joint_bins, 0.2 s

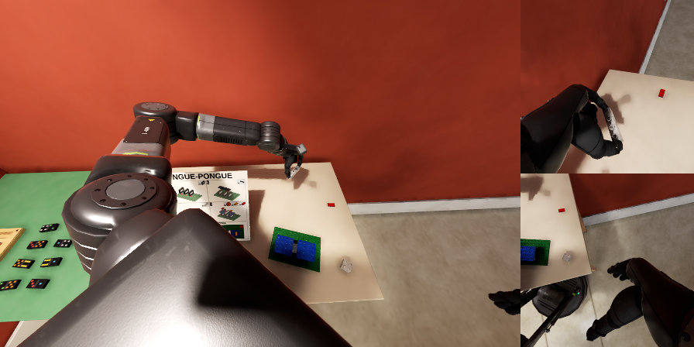R joints 67 79 -65 111 -80 84 -144, 333 -329 308, -57 29 -77, 81 8 -57, 96, tips 15 -12 123, 21 106 124, 4 106 125, -13 107 122, -28 104 102. L joints 64 61 -83 109 51 -48 63, 470 224 187, -7 -25 -97, -100 2 7, 39, tips 15 -8 124, 15 -80 125, 6 -45 63, -10 -43 56, -22 -42 51. Torso joints 397. Base. Head 40 52. Camera 49 48 722, 47 40 -79, 64 -77 0

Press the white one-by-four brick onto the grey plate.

128 128 128 128 128 128 128 255 128 128 128 128 128 128 128 128 128 128 128 128 128 128 128 124 117 130 142 105 110 161 64 128 128 128 128 128 128 128 128 128 128 128 128 128 128 128 128 128 128 128 128 128
